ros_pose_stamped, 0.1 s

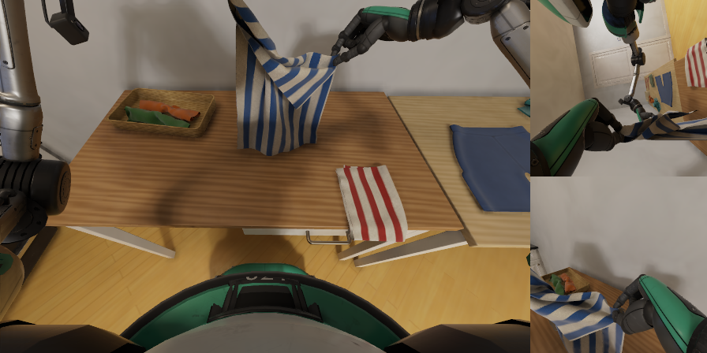R 569 -165 1107, 0 64 -77, 95 25 21, 0, tips 13 40 123, 17 54 124, 6 45 63, -10 43 56, -22 41 51. L 480 58 1252, 61 -69 -38, 64 72 -27, 0, tips 11 -43 124, 18 -51 126, 6 -45 63, -10 -43 56, -22 -42 51. Base. Head 0 52. Camera 117 0 1306, 53 0 -85, 0 -100 0
right_pose: {position: {x: 0.5694, y: -0.1651, z: 1.1070}, orientation: {x: -0.546, y: -0.766, z: -0.276, w: 0.196}}
right_gripper: {position: 0.0000}
right_thumb: {thumb_x: 0.0126, thumb_y: 0.0403, thumb_z: 0.1226}
right_index: {index_x: 0.0165, index_y: 0.0538, index_z: 0.1238}
right_middle: {middle_x: 0.0064, middle_y: 0.0448, middle_z: 0.0629}
right_ring: {ring_x: -0.0098, ring_y: 0.0434, ring_z: 0.0558}
right_little: {little_x: -0.0218, little_y: 0.0415, little_z: 0.0512}
left_pose: {position: {x: 0.4799, y: 0.0580, z: 1.2517}, orientation: {x: 0.223, y: 0.801, z: -0.300, w: 0.467}}
left_gripper: {position: 0.0000}
left_thumb: {thumb_x: 0.0110, thumb_y: -0.0434, thumb_z: 0.1244}
left_index: {index_x: 0.0178, index_y: -0.0506, index_z: 0.1255}
left_middle: {middle_x: 0.0062, middle_y: -0.0449, middle_z: 0.0627}
left_ring: {ring_x: -0.0101, ring_y: -0.0432, ring_z: 0.0557}
left_little: {little_x: -0.0219, little_y: -0.0418, little_z: 0.0507}
base: {forward: 0.0000, left: 0.0000, turn_left: 0.000}
head: {pan: -0.001, tilt: 0.906}

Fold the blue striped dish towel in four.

right_pose: {position: {x: 0.5667, y: -0.1651, z: 1.0915}, orientation: {x: -0.526, y: -0.778, z: -0.265, w: 0.218}}
right_thumb: {thumb_x: 0.0166, thumb_y: 0.0526, thumb_z: 0.1178}
right_index: {index_x: 0.0185, index_y: 0.0421, index_z: 0.1189}
right_middle: {middle_x: 0.0063, middle_y: 0.0449, middle_z: 0.0630}
right_ring: {ring_x: -0.0099, ring_y: 0.0436, ring_z: 0.0555}
right_little: {little_x: -0.0212, little_y: 0.0407, little_z: 0.0514}
left_pose: {position: {x: 0.4755, y: 0.0583, z: 1.2704}, orientation: {x: 0.285, y: 0.789, z: -0.244, w: 0.487}}
left_thumb: {thumb_x: 0.0168, thumb_y: -0.0621, thumb_z: 0.1173}
left_index: {index_x: 0.0196, index_y: -0.0322, index_z: 0.1171}
left_middle: {middle_x: 0.0063, middle_y: -0.0449, middle_z: 0.0626}
left_ring: {ring_x: -0.0100, ring_y: -0.0427, ring_z: 0.0558}
left_little: {little_x: -0.0215, little_y: -0.0418, little_z: 0.0506}
head: {pan: 0.000, tilt: 0.905}
